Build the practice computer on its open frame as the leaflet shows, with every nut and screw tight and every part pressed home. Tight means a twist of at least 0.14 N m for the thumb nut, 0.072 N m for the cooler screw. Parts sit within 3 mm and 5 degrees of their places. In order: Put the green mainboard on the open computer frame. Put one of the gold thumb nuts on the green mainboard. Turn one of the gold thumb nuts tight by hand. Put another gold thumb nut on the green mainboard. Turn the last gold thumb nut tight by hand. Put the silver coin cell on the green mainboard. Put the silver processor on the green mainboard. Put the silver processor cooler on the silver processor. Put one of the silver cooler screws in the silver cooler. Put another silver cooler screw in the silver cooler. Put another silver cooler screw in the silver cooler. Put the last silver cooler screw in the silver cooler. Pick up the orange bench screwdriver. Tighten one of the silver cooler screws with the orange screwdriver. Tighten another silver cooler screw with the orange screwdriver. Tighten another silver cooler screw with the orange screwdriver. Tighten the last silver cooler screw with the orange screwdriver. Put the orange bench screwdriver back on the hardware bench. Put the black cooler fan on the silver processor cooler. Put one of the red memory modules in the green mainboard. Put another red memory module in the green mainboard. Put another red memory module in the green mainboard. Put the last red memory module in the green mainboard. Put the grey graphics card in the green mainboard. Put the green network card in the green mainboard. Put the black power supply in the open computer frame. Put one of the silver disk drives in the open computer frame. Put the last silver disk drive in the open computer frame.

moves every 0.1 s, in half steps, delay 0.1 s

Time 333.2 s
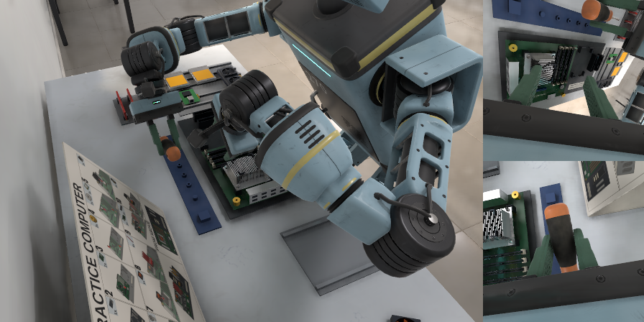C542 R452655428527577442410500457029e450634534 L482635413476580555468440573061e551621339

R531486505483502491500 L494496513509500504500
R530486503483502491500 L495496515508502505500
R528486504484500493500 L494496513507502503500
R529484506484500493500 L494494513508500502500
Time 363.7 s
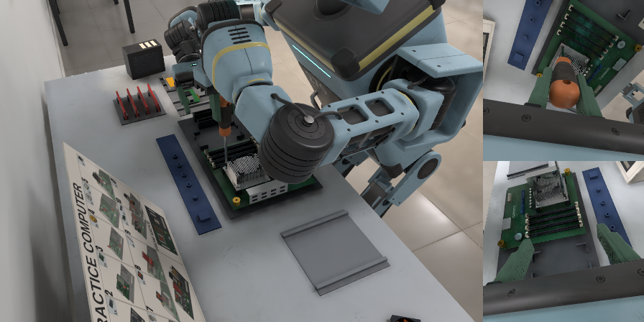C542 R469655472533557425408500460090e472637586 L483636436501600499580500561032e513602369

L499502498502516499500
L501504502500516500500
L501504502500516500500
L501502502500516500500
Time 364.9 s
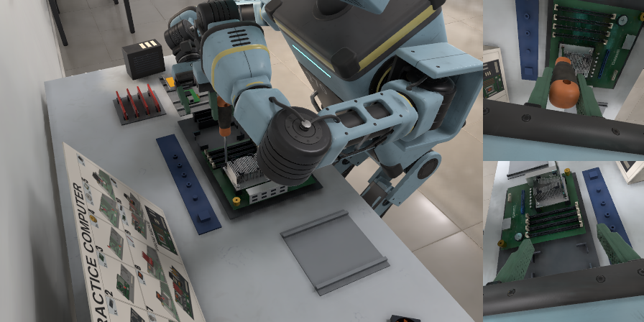C542 R469655472533557425408500460090e472637586 L483636436502600499596499528032e513604370

L501502502500516500500
L499502498502516499500
L499504498502516499500
L501502502500516500500
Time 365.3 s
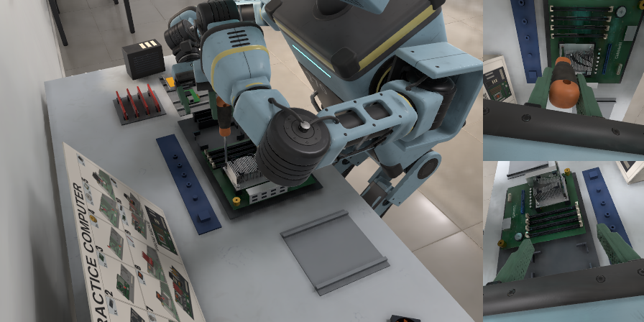C542 R469655472533557425408500460090e472637586 L483636436502600499599499516032e512605370

L501502502500516500500
L499502498502516499500
L499502498502516499500
L501502502500516500500
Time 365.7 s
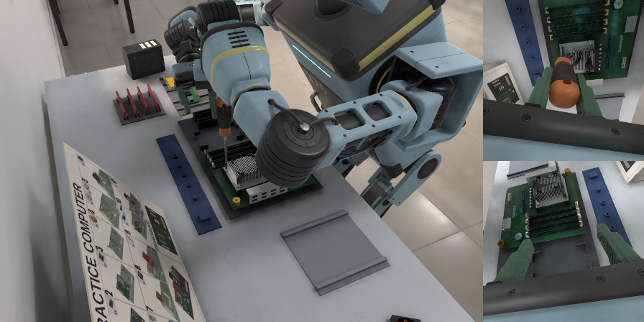C542 R469655472533557425408500460090e472637586 L483636436501600499600499503032e512606370

L501502502500516500500
L501504502500516500500
L499502498502516499500
L499502498502516499500
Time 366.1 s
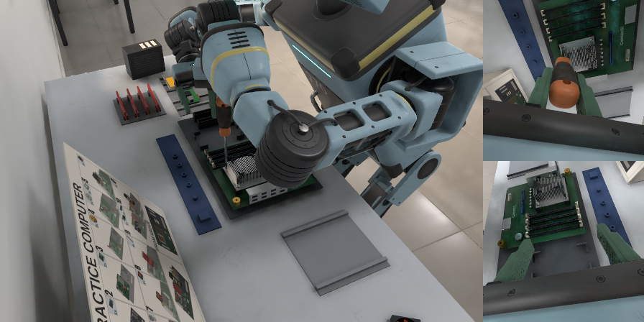C542 R469655472533557425408500460090e472637586 L483636436501600498600499491032e512606370

L499504498502514499500
L501504502500514500500
L501502502500516500500
L498502504499516498500
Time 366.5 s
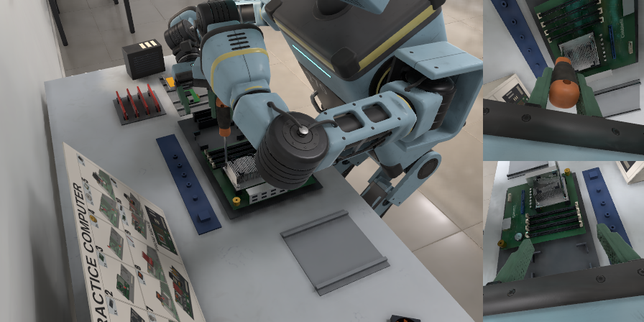C542 R469655472533557425408500460090e472637586 L483636436501600498598499480032e512607370

L496504500501516497500
L500504500502516499500
L503502501501516502500
L501502502500516500500
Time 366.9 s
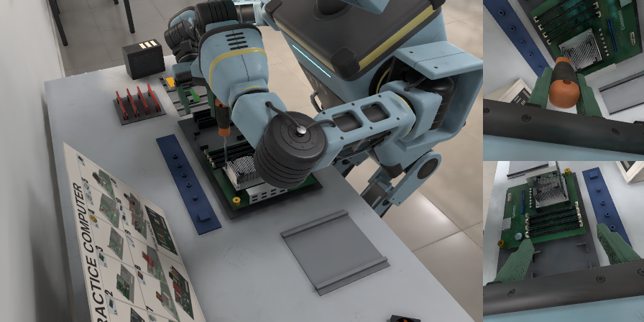C542 R469655472533557425408500460090e472637586 L483636436501600498595498468032e511607371

L499502498502516499500
L500502500502516499500
L501502502500516500500
L501502502500516500500
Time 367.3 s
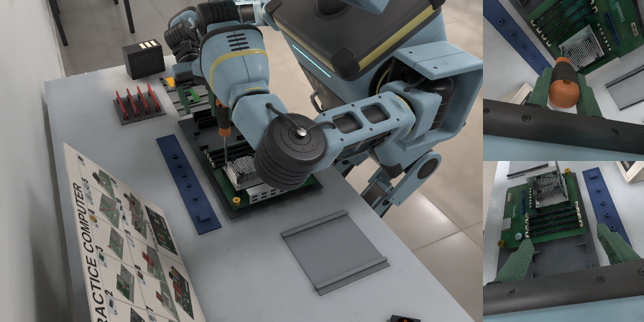C542 R469655472533557425408500460090e472637586 L483636436501600498590498456032e511608371

L499502498502516499500
L500504500502516499500
L501502502500516500500
L501502502500516500500
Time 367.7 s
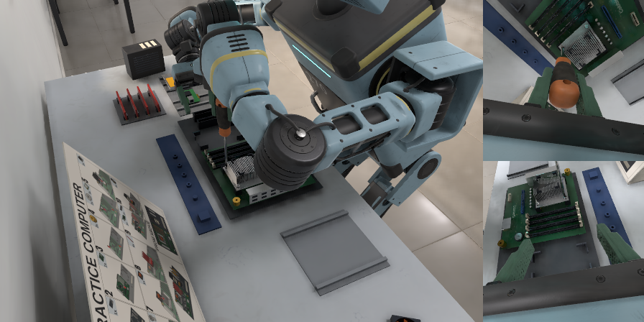C542 R469655472533557425408500460090e472637586 L483636436501600498584498446032e511608371

L499502498502516499500
L500504500502516499500
L501504502500516500500
L498502504499516498500
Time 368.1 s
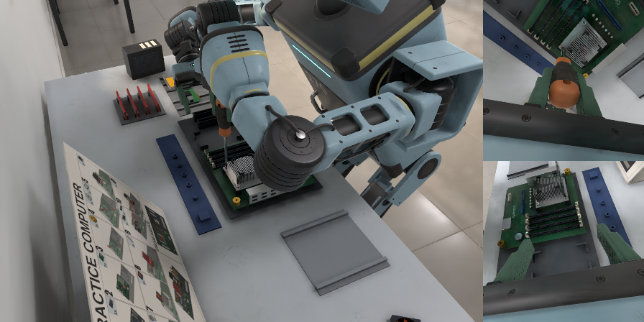C542 R469655472533557425408500460090e472637586 L483636436500600498577498436032e511609371

L498502501501516497500
L500504500502516499500
L502502499503516501500
L501502502500516500500
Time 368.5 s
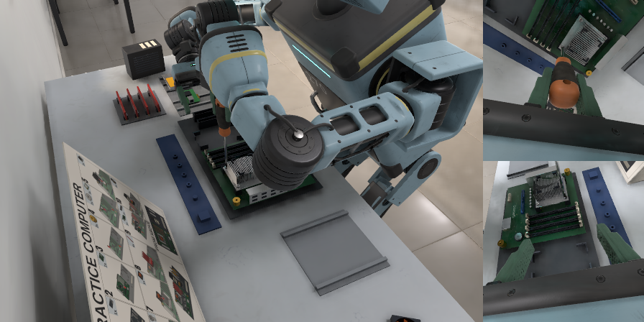C542 R469655472533557425408500460090e472637586 L483636436501600497568497427032e511609371

L501502502500516500500
L499504498502514499500
L500502500502514499500
L500502500502516499500
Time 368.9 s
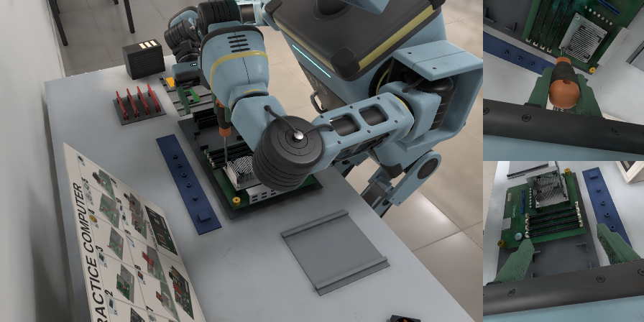C542 R469655472533557425408500460090e472637586 L483636436500600497559498419032e511610372

L501502502500516500500
L501502502500516500500
L499502498502516499500
L500502500502516499500
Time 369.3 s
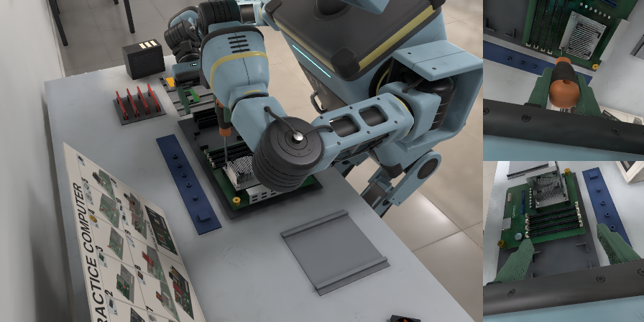C542 R469655472533557425408500460090e472637586 L483636436500600497549497413032e511610372

L500502500502516499500
L499504503499516498500
L499502503499516498500
L500502500502516499500
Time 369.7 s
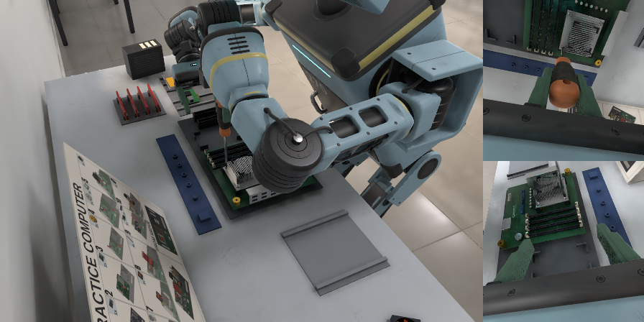C542 R469655472533557425408500460090e472637586 L483636436500600497538497407032e510611372

L500504500502516499500
L500504500502516499500
L501504502500512500500
hold
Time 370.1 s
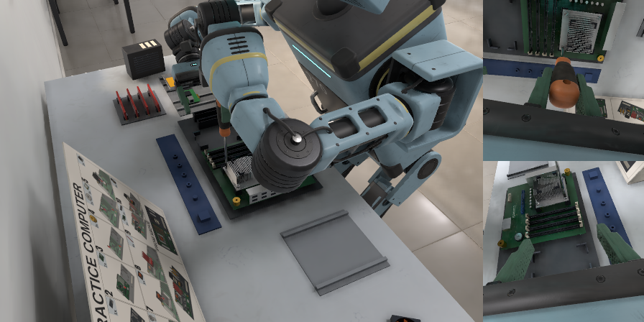C542 R469655472533557425408500460090e472637586 L483636436500600497526497404032e510611372

hold
L500504500502500499500
hold
L500498500500500500500
L500496500
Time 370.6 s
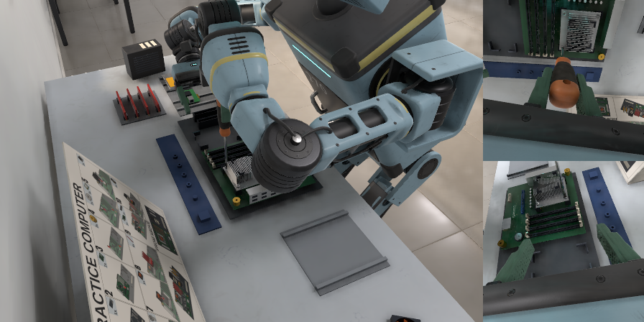C542 R469655472533557425408500460090e472638586 L483636436500600497525497403032e510611372

L498494497502500499500e504490495
L498494497
L500494500
hold
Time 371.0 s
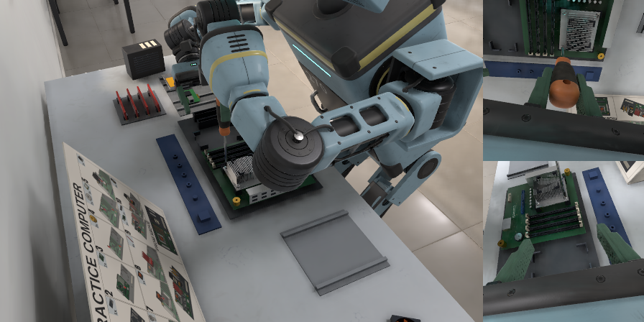C542 R469655472533557425408500460090e472637586 L482635436500600497525497403032e511610372

hold
hold
L499500498500480500500e508472490
L500500500500446500500e519436481
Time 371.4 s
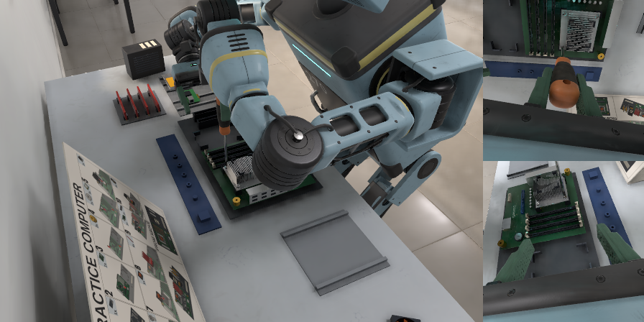C542 R469655472533557425408500460090e472638586 L482635436500600497530497405032e511607371

L502498499501422502500e529412482
L502496499501414502500e526424489
L500498500500414500500
L498500501500414500500e509476499
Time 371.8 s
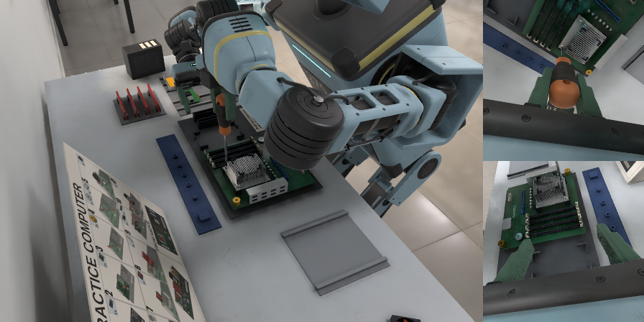C542 R469655472533557425408500460090e472637586 L483634436501600498580498440032e516593369

L500502500500414500500
L500498500500414500500
L503498501501416502500
L503500501501416502500e511478498
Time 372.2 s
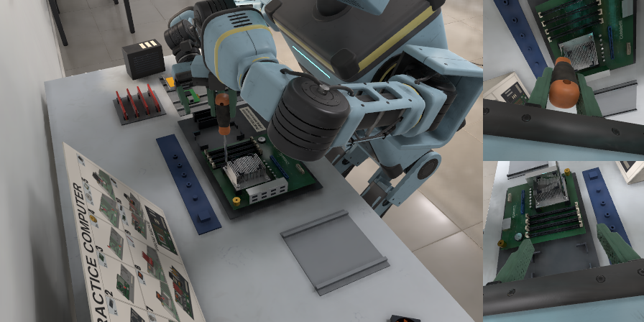C542 R469655472533557425408500460090e472638586 L483635436502600499600498502032e517590368

L500498500500414500500
L500498500500414500500
L498500501500414500500e508480502
L500500500500414500500
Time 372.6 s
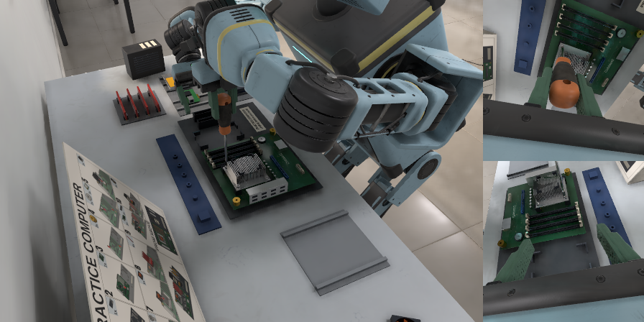C542 R469655472533557425408500460090e472638586 L483635436502600500578499562032e519585368

L498498501500414500500e504490500
L500500500500414500500
L500500500500434500500
L500500500500470500500
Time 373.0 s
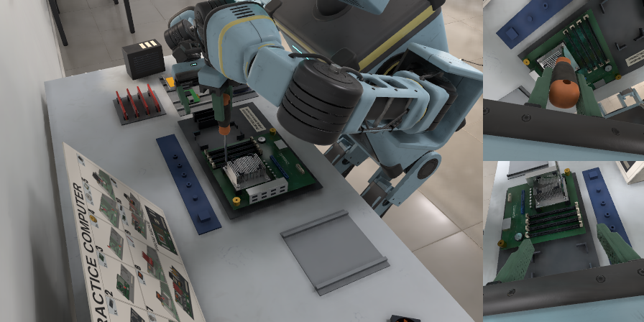C542 R469655472533557425408500460090e472638586 L482635436501600501530499595032e521582369

hold
L500500500500500500500
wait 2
L500500500
L500502500
L500504500
L500506500
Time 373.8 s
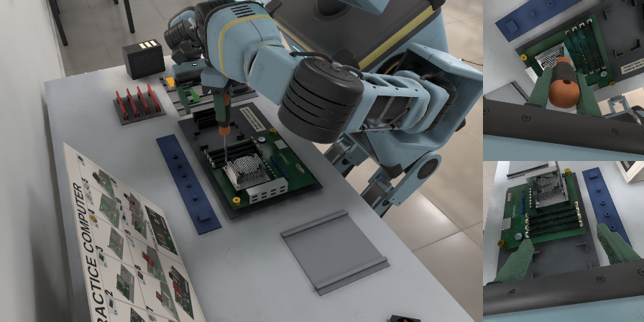C542 R469655472533557425408500460090e472638586 L482635436501600501527499596032e520582369

L500506500
L500504500
L500506500
hold
hold
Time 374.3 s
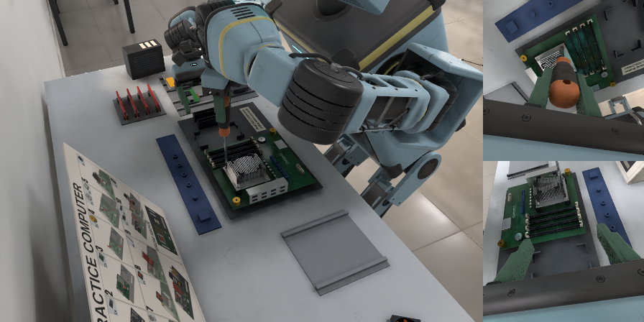C542 R469655472533557425408500460090e472638586 L482636436501600501527499596032e520583369

L500504500
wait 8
L499498498
L500496500
L500494500
L500494500
L500494500
